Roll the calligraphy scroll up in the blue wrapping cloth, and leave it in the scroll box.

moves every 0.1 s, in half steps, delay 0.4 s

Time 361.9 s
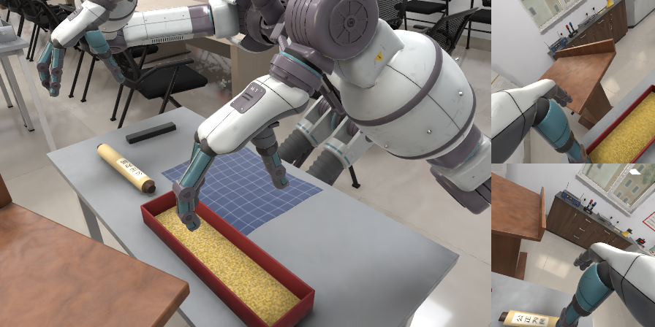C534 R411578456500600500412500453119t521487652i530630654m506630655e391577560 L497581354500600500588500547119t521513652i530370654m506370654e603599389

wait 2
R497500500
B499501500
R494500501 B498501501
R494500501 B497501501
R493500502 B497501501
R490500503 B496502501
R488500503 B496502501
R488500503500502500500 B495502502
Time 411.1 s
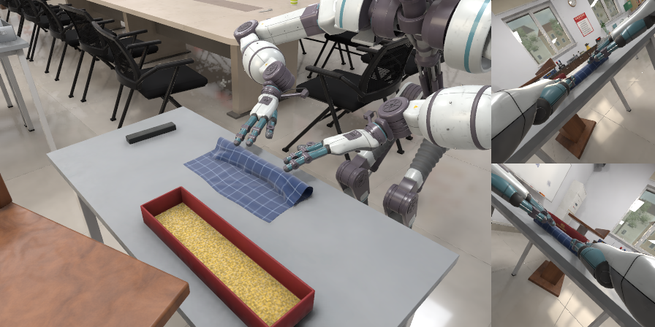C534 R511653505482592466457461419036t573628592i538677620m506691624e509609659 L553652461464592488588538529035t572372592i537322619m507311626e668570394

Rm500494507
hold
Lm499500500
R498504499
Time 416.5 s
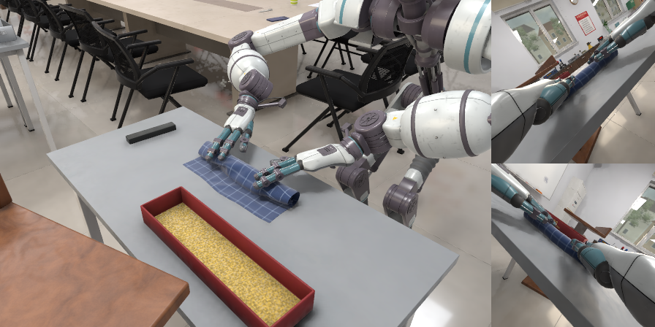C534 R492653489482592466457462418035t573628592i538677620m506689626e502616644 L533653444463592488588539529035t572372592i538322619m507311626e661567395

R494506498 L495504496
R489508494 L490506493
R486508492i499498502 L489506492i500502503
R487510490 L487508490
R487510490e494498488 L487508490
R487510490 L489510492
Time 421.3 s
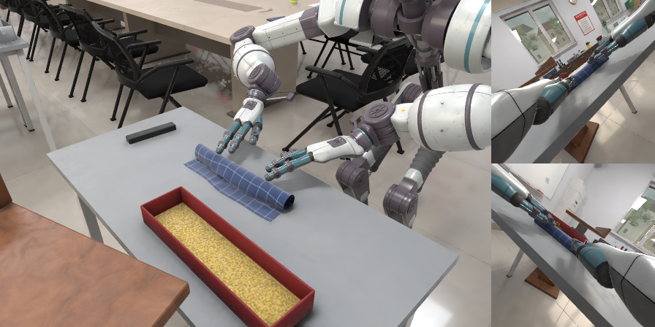C534 R499652495483593467456462418036t573628591i538677619m506691624e504613650 L540652450464593488588538529035t572372592i538323619m507310625e663566395

R482500487m500497504 L482500487m500501501
R482502487 L482500487
R482502487m500496504 L482502487m499502501
R484504485m499497503 L484504485
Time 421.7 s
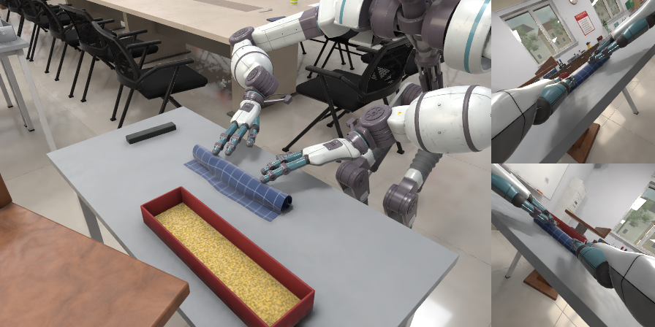C534 R496652492482592466457462418036t573628591i538677619m507691624e503613647 L536652448464593488588538529035t572372592i538323619m506310625e662565395

R482506487m499496504 L484504485m500502502
R482506487 L484502488
R482504487m499496505 L484502488
R484502485 L485502486
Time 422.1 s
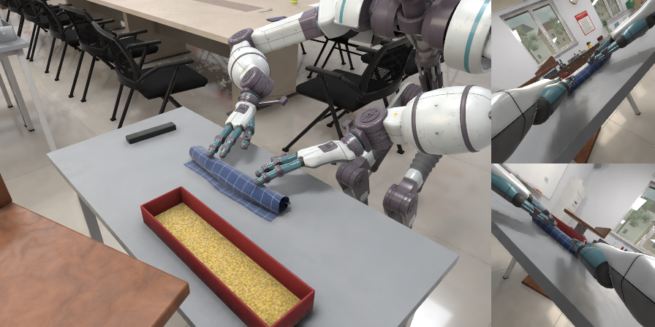C534 R492652489482592466457462418036t573628591i538677619m507691624e502614644 L532652445464592488588538529035t572372592i538323619m506310625e660564395

R485500486m500496504 L485500486
R485500486 L484500485
R484502485i500498502 L484500485m500499499
R482502487m500500501 L484500485i499500501
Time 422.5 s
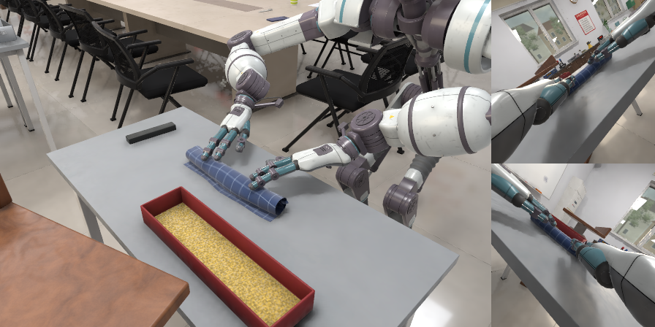C534 R489652487482592466457462418036t573628591i538678618m506690625e501615642 L530652442464593488588538529035t572372592i538323619m506311626e659564395

R484502488i500498503m500502498e492496487 L482500484
R484504488i500497503m500503497e492496487 L482502484
R484502488i500497504 L482502487
R485502486 L484502488i500501501
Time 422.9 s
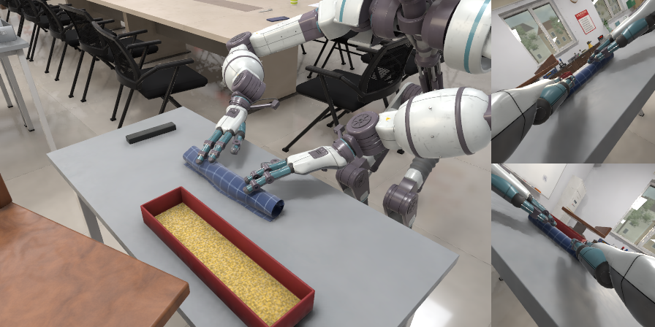C534 R486652484483592466457462418034t573628591i538679618m506686629e500616639 L526652439464593488588538529035t572372592i538323619m506311626e657563395

R484504488 L486502489
R484506488i500498503 L484504488
R484506485 L484506488
R482506487i499497503 L487506488
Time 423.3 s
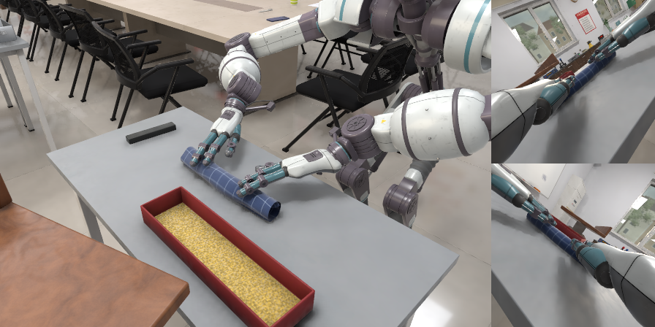C534 R482652481483593466457462418035t573628591i538678618m506689626e499616636 L523652436464593488588538529035t572372592i537322619m506311626e655563395

R484508488i499498502 L485506486
R486510489i499498502 L485508486
R484512488i499497503 L485510486
R484512488 L485510486i501502502
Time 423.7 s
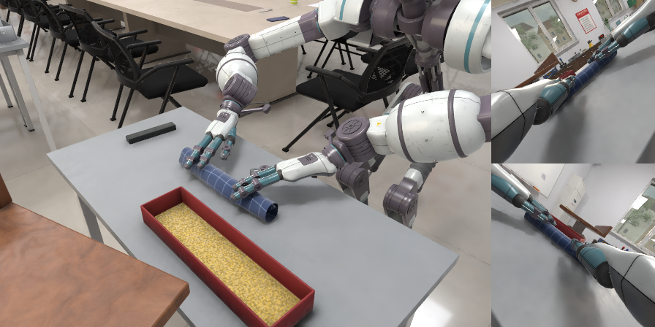C534 R478653477483592466457462418036t573628591i538679618m506690626e498617633 L519653433464593488588538529035t572372592i537322619m506311626e653563396

R484512488i499495504 L484510488
R484512488i500496505 L484510491
R484512488i500496504 L484510491i500503503
R484512488 L486510489i500503504
